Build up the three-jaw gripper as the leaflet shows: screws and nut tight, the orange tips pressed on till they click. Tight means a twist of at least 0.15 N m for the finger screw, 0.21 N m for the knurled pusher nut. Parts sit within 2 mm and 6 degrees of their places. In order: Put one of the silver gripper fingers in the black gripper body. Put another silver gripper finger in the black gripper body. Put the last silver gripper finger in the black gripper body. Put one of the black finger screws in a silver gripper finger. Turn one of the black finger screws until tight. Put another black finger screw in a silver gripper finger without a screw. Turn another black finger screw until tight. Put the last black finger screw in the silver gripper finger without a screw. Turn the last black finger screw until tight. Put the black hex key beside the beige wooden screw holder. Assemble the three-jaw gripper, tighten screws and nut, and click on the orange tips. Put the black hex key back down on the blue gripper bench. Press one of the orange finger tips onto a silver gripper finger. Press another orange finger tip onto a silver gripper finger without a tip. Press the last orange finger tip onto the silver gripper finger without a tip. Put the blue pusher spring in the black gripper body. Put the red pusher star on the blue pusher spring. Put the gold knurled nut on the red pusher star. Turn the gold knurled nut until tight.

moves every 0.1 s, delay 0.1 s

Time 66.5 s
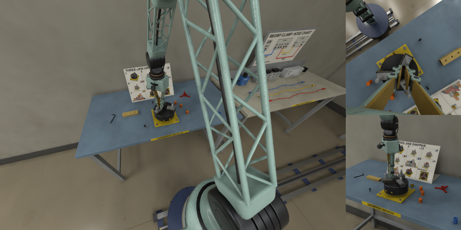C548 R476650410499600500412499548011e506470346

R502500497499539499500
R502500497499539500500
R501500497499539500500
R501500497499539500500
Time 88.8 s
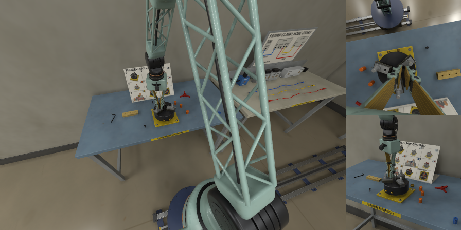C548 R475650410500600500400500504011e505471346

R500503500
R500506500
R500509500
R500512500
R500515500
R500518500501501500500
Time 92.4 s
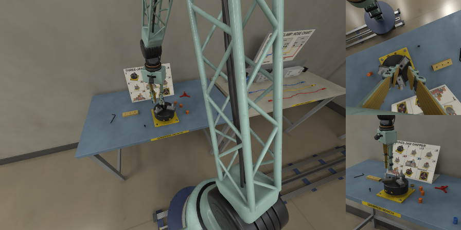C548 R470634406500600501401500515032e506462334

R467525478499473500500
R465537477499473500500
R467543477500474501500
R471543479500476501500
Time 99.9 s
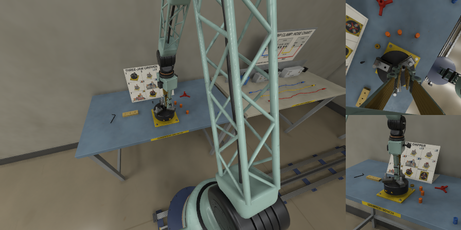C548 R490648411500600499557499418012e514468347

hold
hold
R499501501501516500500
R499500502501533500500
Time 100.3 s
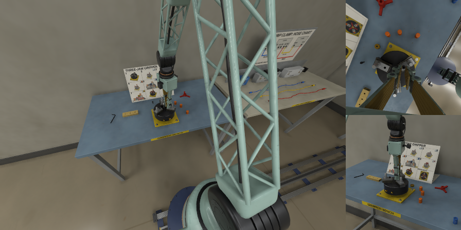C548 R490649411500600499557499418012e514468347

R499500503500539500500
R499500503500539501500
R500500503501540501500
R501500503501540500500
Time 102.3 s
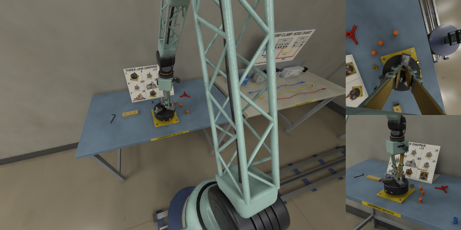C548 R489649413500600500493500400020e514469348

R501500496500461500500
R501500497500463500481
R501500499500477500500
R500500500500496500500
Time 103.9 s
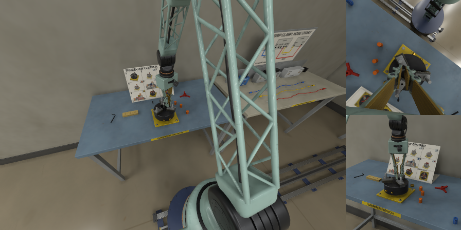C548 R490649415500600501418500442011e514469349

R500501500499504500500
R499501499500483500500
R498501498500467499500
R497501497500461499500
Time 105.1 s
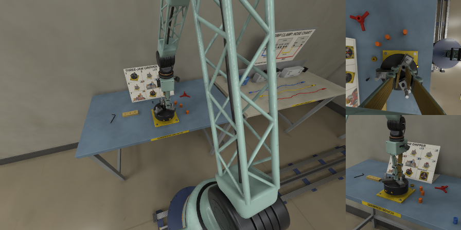C548 R489649412500600500524500403019e514469347

R501500499500477500500
R500500500499496500500
R499500501499517500500
R499500502500532500500
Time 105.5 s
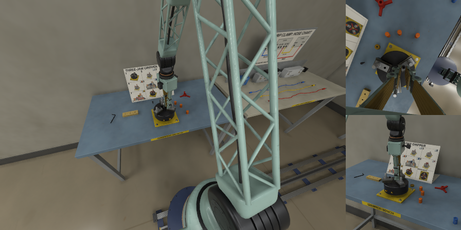C548 R490649411500600500555500417013e514468347

R499500503500538500500
R499500503500540500500
R500500503501540500500
R501500503501539500500
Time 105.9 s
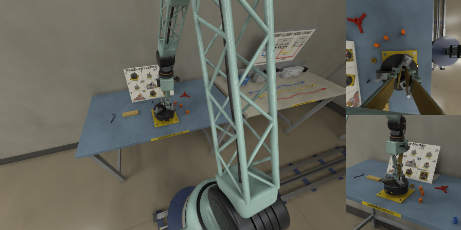C548 R489649412500600499503499400012e513469348

R501500503501539501500
R502500503500539500500
R502500502500539500500
R502500502500539499500
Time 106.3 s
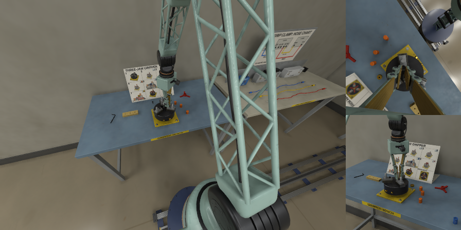C548 R490649414500600500445500416012e514469349

R502500501500537500500
R502500501500524500500
hold
R500500500500501499500
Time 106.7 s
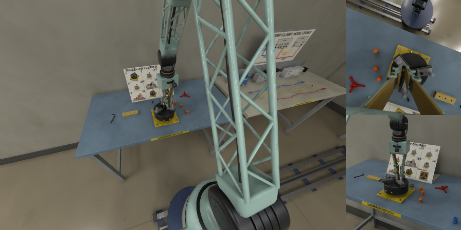C548 R491649415500600500411499454012e515470349

hold
hold
R500500499500498500514
R499500499500494500507
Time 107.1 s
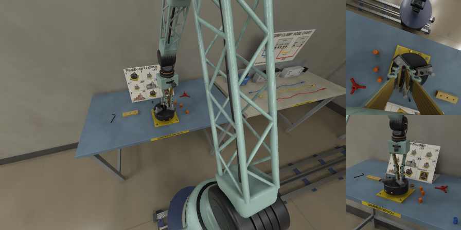C548 R491649415500600500411500454012e514470349

R499500498500481500500
R498500498500467500500
R497500498500462500500
R498500498500461500500
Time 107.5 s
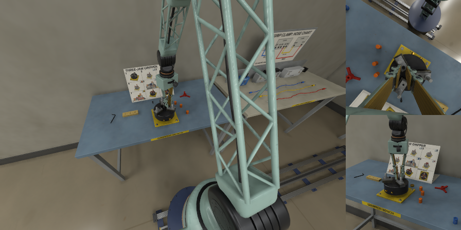C548 R490649414500600500428500431020e514469349

R498500497500461500500
R499500497500461500500
R499500496500460500500
R500500496500461500500
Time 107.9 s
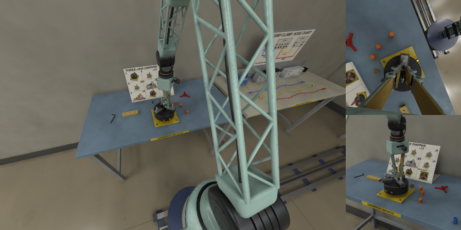C548 R489649413500600500480500402020e514469348

R501500496500461500500
R501499497500461500500
R501499498500464500481
R501500499499479500500
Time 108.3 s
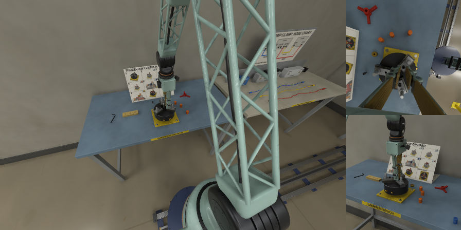C548 R490649411500600501546500411020e514468347

R500501500499498500500
R499501502500518500500
R499500502500533500500
R499500503501539500500
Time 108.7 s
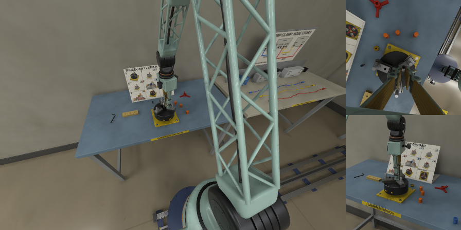C548 R490649411500600500546500411011e514469347

R499500503501540500500
R500500503501540501500
R501500503500539501500
R501500503500539500500
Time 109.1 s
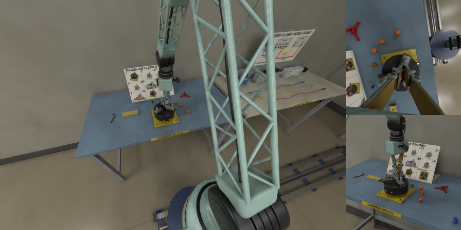C548 R489649413500600500486500401011e514469348

R501501503500539499500
R502500502501539500500
R502500502501539500500
R502500501500536500514
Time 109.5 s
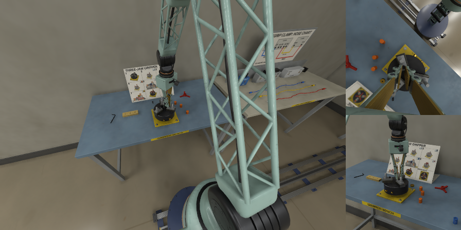C548 R490649414500600500432500427011e514469348

R501501501499520499508
R500501500500502499500
R498501499500481499500
R498500498500466500500
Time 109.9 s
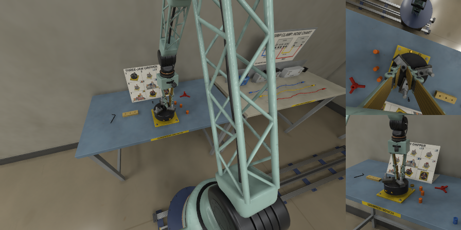C548 R491649415500600500412500452023e514470349

R498499498500461500500
R498500498500460500500
R498500497500460500500
R499500497500461500500
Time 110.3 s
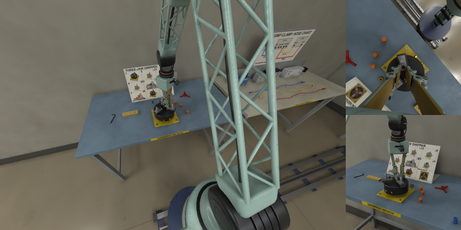C548 R490649414500600500452500413019e514469348

R499500496500461500500
R500500496500461500500
R501500496500461500500
R501500497500461500500
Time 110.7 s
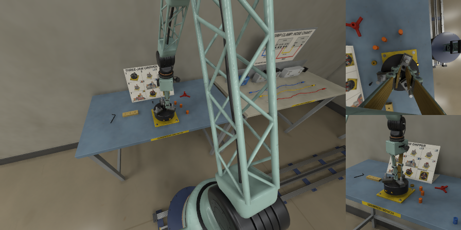C548 R489649412500600500518500402019e514469347

R501500497500464500481
R501500499500479500500
R500499500500498500500
R499500501500518500500
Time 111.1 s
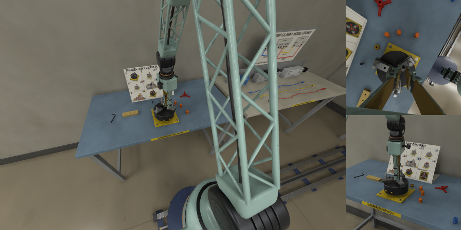C548 R490649411500600501556500417013e514468347

R499500503500533500500
R499500503500539500500
R500500503500541500500
R500500503500540501500
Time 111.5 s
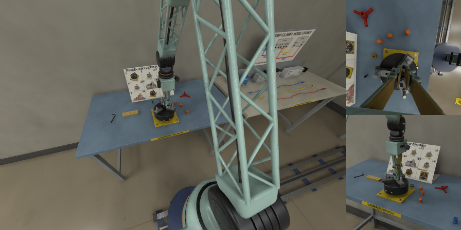C548 R489649412501600500510500400012e513469348

R501500503500539501500
R501500503500539500500
R502500502501539499500
R502500502501539499500
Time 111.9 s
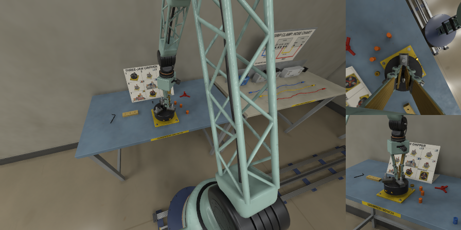C548 R490649414499600499457499410012e514469349

R503500502500539500500
R503500501499536500514
R502500500500521499507
R500500499501502499500
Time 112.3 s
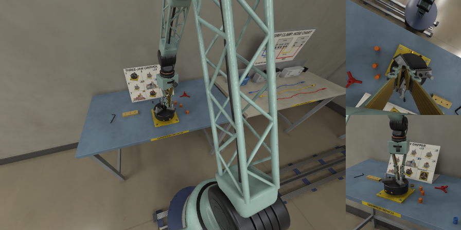C548 R491649415500600500414499449012e515470349

R499500498500481500500
R498500499500466500500
R497500498500461500500
R497500497500460500500
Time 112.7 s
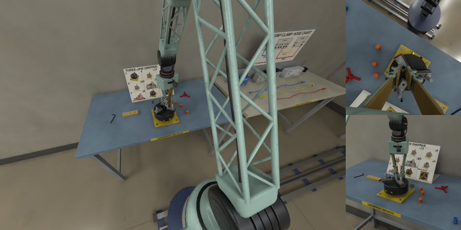C548 R490649414500600500432500426020e514469348

R499500497500460500500
R499500497500460500500
R499500497500461500500
R500500496500461500500
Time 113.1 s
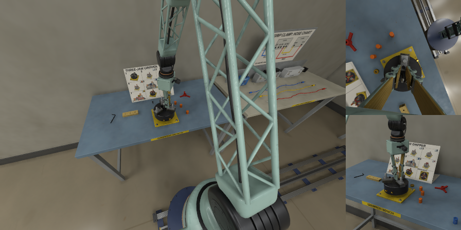C548 R489649413500600500488500401020e514469348

R501500496500461500500
R501499497500461500500
R501500497500464500500
R501500498500478500500
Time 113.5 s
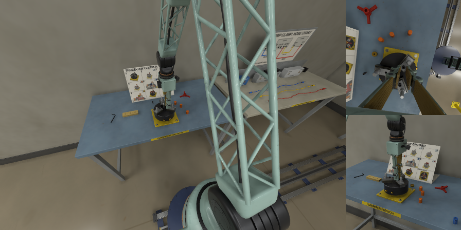C548 R490649411500600500547500412020e514468347

R500500500500493500500
hold
hold
R500500500500502500481
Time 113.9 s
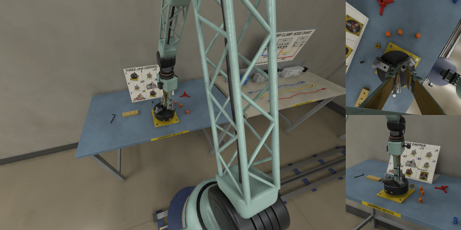C548 R490649411500600500558500418020e514468347

R500500500500506500500
R499500502500519500500
R499500503500533500500
R499500503500538500500
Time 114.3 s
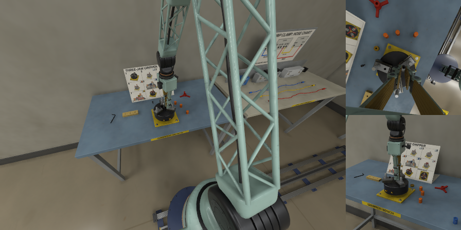C548 R490649411500600500545500411012e514469347

R500500503500539500500
R500500503500540500500
R501500503501540500500
R501500503501539500500
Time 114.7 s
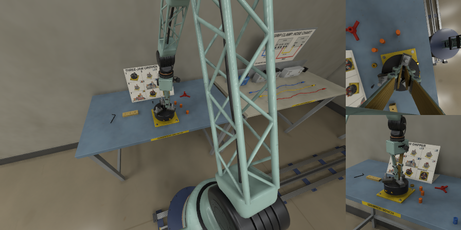C548 R489649413500600499487499401011e514469348

R502500502501539500500
R502501502500539500500
R503501502500539500500
R503501501500536500514
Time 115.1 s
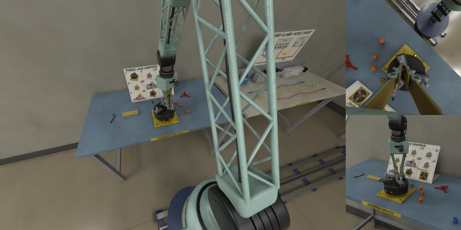C548 R490649414500600500432500427011e514469349

R502500500500521500508
R500500499500502499500
R499500498500481499500
R497501499500466500500
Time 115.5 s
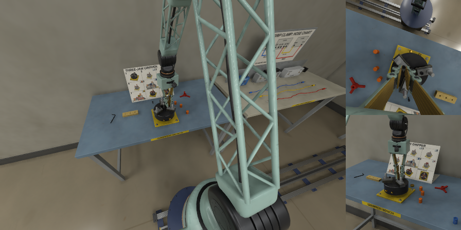C548 R491649415500600500412500452018e514469349

R498501498500461500500
R498500497500460500500
R498499497500461500500
R499500497500461500500
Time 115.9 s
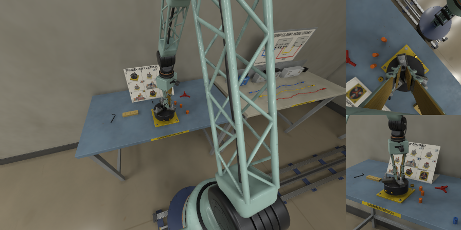C548 R490649414500600500452500412019e514469348

R499500497500461500500
R500500496500461500500
R501500496500460500500
R501500497500461500500
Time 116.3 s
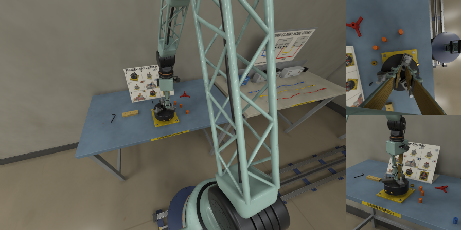C548 R489649412500600500510500401019e514469347

R501500498500464500481
R501500498500479500500
R500500500500498500500
R499500501500519500500
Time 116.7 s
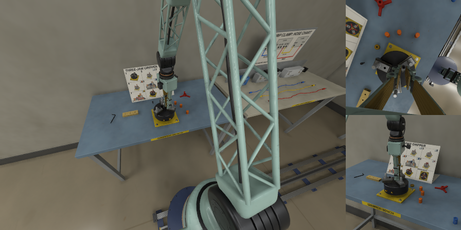C548 R490649411500600501556501417013e514468347

R499500503500534500500
R499500503500539500500
R500500503500540500500
R500500503500539500500
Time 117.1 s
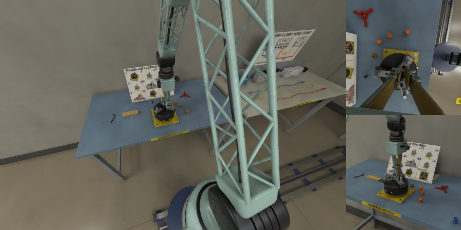C548 R489649412500600500517500401012e513469348

R501500503500539500500
R501500503501539500500
R502500502501539500500
R502500502500539500500
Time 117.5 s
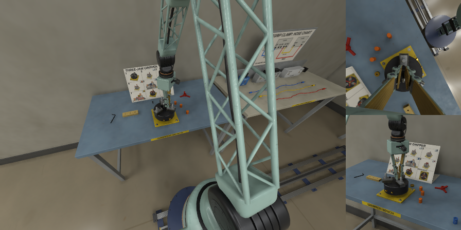C548 R490649414500600500457500410012e514470348

R503500502500539500500
R503500501500536500514
R502500500500521500507
R500500500500502499500
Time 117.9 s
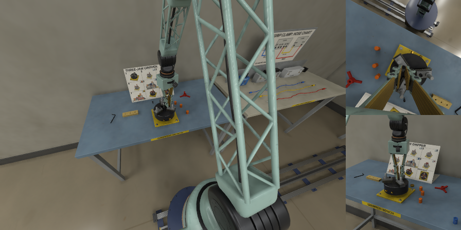C548 R491649415499600500414499449013e515470349

R498500499501482499500
R498500498500467500500
R498500498500461500500
R498500498500460500500
